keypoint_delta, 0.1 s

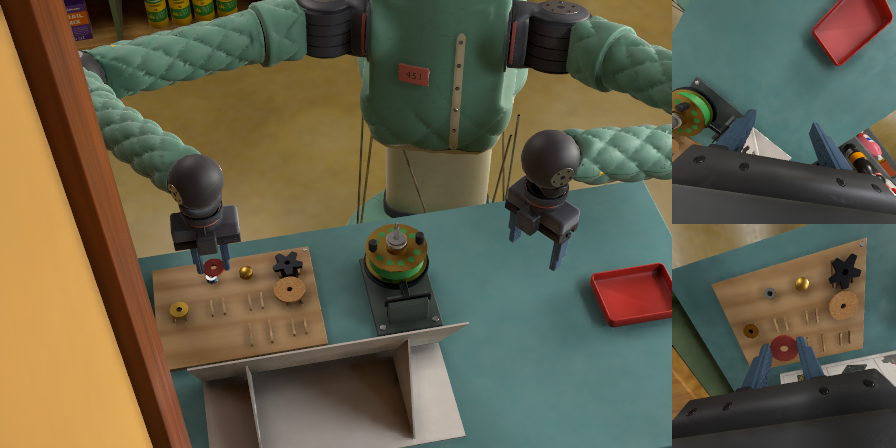R -265 1380 1127, 0 100 0, 99 0 15, 35. L 281 1311 1088, 0 100 0, 68 0 -73, 75. Camera 1514, -3 75 66, 100 4 0

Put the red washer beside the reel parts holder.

R495522499505500500495500500 L500500501500500499500500499
